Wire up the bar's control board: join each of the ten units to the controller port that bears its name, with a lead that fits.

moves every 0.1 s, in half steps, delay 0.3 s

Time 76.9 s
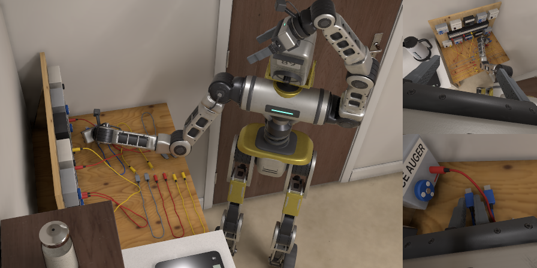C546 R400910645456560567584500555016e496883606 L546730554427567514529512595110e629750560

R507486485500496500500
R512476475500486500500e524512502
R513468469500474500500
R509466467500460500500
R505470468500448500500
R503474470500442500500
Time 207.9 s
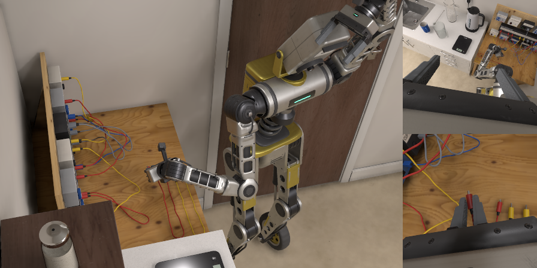C546 R466887575449567554573500569012e554887561 L600730555439567456451512586110e653750619

R435458444498436500500e439502508
R431458445498438496500e424496501
R427458445499438494500e408488498
R419466446499440492500
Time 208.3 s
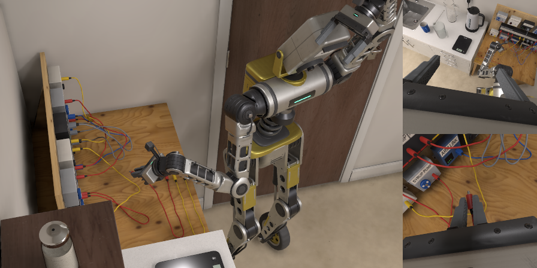C546 R452879562429565525534500594012e545889564 L600730555439567456451512586110e653750619

R408482449499444492500
R405500459501456494500
R416512470500470496500
R438516480500482498500
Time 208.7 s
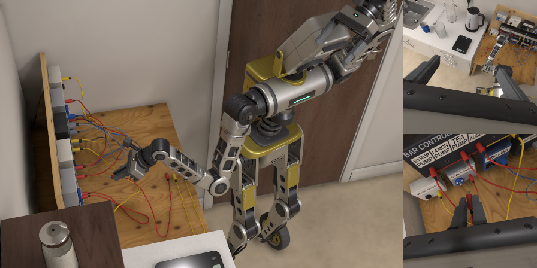C546 R437872552428569497495500600012e529886563 L600730555439567456451512586110e653750619

R457514488500490498500
R476512496
R490506499500498500500
hold
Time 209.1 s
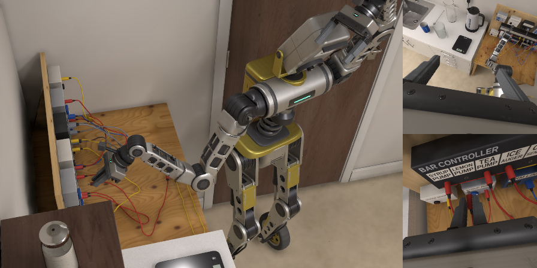C546 R421874546432571482475500597012e515881563 L600730555439567456451512586110e653750619

hold
hold
hold
R486500497
R472500493
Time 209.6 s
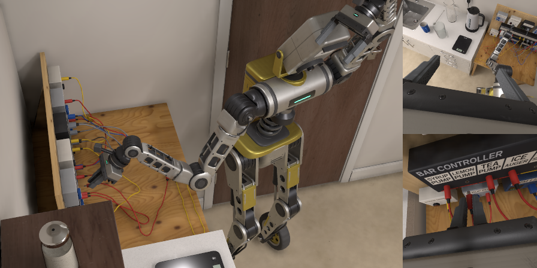C546 R419875546432571481473500596012e513880563 L600730555439567456451512586110e653750619

R472500493
R480500496
R482500496
R480498494
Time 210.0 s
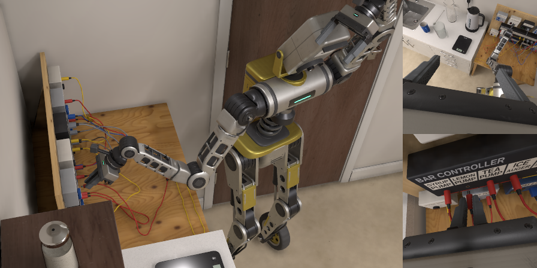C546 R416875545432571481473500596012e511879563 L600730555439567456451512586110e653750619

R476498494
R472500493
R476500494
R486498497498500504500
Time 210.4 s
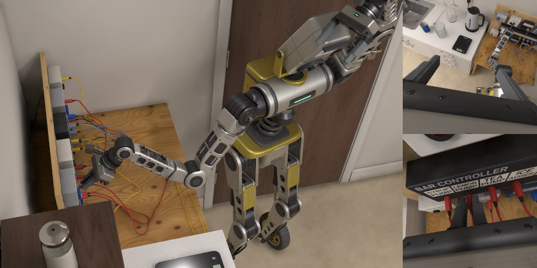C546 R413875544433572482473500596012e508877562 L601730556439566456451512586110e653750619

R494498497
R504498500
hold
R504498502
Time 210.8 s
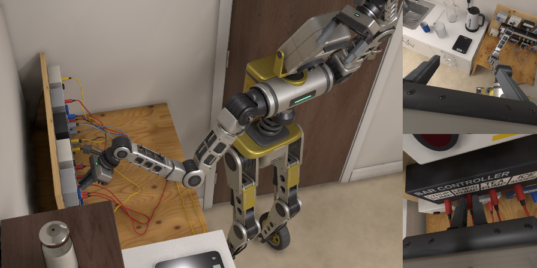C546 R411875544434573481473500596012e507876562 L601730555439566456451512586110e653750619

hold
hold
R500500500
hold
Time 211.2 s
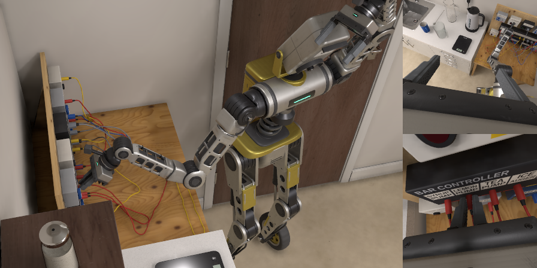C546 R412875544432571481473500596011e508877562 L600730555439567456451512586110e653750619

hold
hold
R502500500500500500513
hold
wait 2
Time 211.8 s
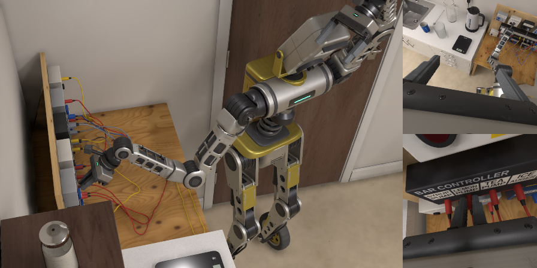C546 R412875544432571481473500596011e508877562 L600730555439567456451512586110e653750619

R500500500
R512490503500502500500
R525480508500504500500
R543466514500508502500
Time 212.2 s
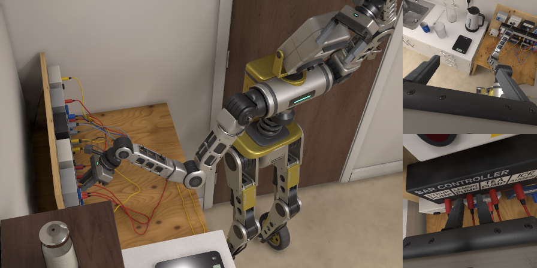C546 R412875544432571481473500596024e508877562 L600730555439567456451512586110e653750619

R559454517500510502500
R574446521500516502500
R588446528500522504500
R597466537499532506500
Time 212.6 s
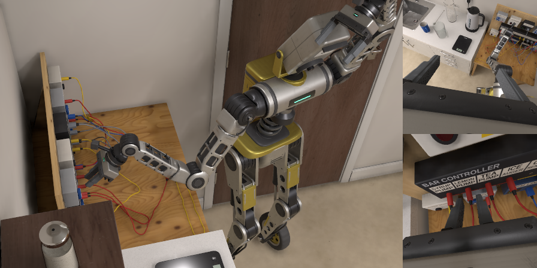C546 R419870546431571484477500597024e510878562 L600730555439567456451512586110e653750619

R600494543499542506500
R598524547501550508500e586540522
R592544551501556508500e602540531
R584554552501560506500e600528527
